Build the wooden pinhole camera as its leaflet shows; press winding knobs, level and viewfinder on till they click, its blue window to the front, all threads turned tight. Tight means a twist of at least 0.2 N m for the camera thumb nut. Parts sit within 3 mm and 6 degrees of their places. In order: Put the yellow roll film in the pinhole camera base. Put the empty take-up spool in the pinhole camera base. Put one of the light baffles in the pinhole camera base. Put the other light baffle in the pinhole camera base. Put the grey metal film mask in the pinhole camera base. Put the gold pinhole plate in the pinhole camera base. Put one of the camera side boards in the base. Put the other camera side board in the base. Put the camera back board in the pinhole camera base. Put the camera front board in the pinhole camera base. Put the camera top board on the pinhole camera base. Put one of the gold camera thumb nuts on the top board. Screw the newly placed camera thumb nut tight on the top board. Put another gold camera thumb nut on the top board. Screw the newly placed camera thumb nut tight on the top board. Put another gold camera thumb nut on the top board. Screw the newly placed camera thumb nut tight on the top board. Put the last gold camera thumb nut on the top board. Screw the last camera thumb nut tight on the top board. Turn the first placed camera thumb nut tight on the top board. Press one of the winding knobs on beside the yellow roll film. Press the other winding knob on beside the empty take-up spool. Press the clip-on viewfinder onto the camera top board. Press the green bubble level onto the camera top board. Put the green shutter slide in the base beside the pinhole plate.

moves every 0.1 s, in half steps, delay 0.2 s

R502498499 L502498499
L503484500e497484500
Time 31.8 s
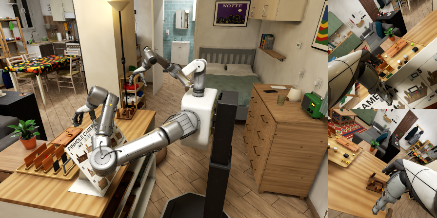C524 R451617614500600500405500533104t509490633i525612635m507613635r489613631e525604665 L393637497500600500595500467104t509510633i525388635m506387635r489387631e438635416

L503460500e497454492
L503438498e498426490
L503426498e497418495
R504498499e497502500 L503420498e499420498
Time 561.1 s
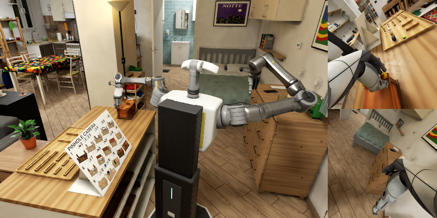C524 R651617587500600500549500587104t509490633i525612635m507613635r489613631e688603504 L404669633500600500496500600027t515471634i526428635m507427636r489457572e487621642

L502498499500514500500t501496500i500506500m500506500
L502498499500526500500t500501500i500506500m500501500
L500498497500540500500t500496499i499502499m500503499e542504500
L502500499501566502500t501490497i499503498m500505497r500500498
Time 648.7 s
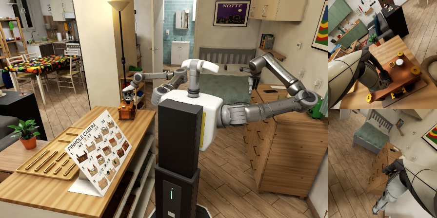C524 R651617587500600500549500587104t509490633i525612635m507613635r489613631e688603504 L423663649502600500600498501016t515471634i517426635m507452568r489453560e531605633

L499510498
L499508498
hold
L499504498500500500500
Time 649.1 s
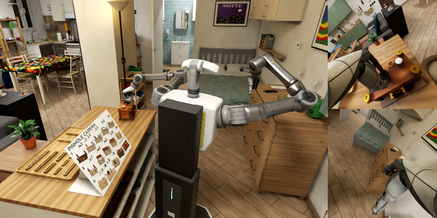C524 R651617587500600500549500587104t509490633i525612635m507613635r489613631e688603504 L423665649501600500600499501016t515471634i516426635m507452568r489453560e531607634

L499500498
hold
hold
hold
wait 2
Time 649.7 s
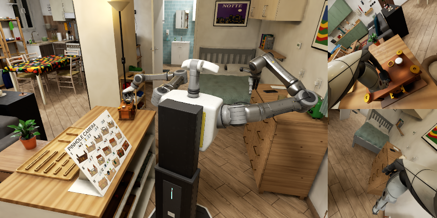C524 R651617587500600500549500587104t509490633i525612635m507613635r489613631e688603504 L423665649501600500600499501016t515471634i516426635m507452568r489453560e531607633

Re499510506 L499506498t502482495i502518495
L499512498t504472490i505528490m500500501r500501501
L499514498t504468488i505531488
L499518498t504468488i505532488m500499500
L497520500t504468488m500500499r500499499
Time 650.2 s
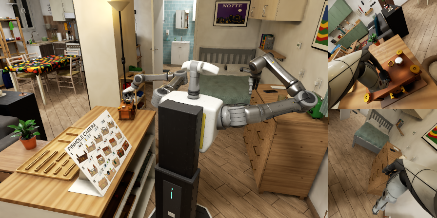C524 R651617587500600500549500587104t509490633i525612635m507613635r489613631e688604504 L423666649501600500600499501015t515470634i517426635m507452568r489454561e531608633

L497522500t504468488
L497522500t503468488
Lt503468488i505533487
Lt503469488
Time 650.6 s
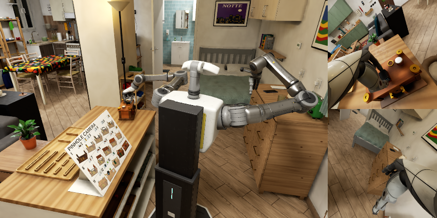C524 R651617587500600500549500587104t509490633i525612635m507613635r489613631e688604504 L423666649500600500600500501015t515470633i517426635m507452568r489453560e531609633

L497520500t503468488
L497516500t503468488
L497512500t503468488
L497508500t503468488
L497504500t503468488
Lt503468488
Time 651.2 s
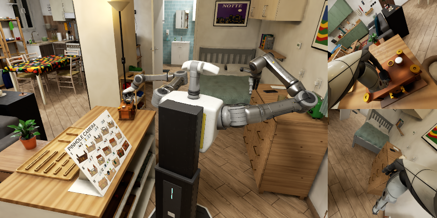C524 R651617587500600500549500587104t509490633i525612635m507613635r489613631e688604505 L423666649501600500600499502015t515470633i517427635m507452568r489453560e531609633

Lt503468488
Lt503468488
Lt503468488
L497500500500500500500t503468488
Lt503468488
Lt503468488
Lt503468488
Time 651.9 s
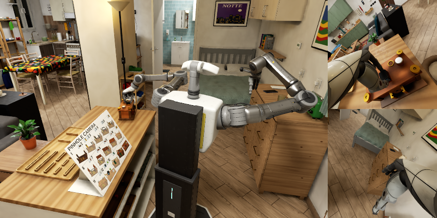C524 R651617587500600500549500587104t509490633i525612635m507613635r489613631e688604504 L423666649501600500600499502015t515470634i517427635m507452568r489453560e531609633

L499500498500500500500t503468488
Lt503468488
Lt503468488
Lt503468488
Lt503469489i504531488
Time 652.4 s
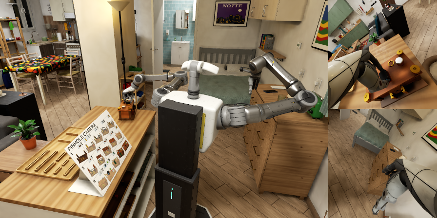C524 R651617587500600500549500587104t509490633i525612635m507613635r489613631e688604504 L423666649501600500600499502015t515470634i516427635m507452568r489453560e532609633

Lt501485496i501515496
Lt500501500i501500500
Li501500500
Li501500500
Lt500500499i501500500
Lt500501500i500499500
Lt499503500i500497500
Lt499504500i500496500
Li500498500m500501503r500501502
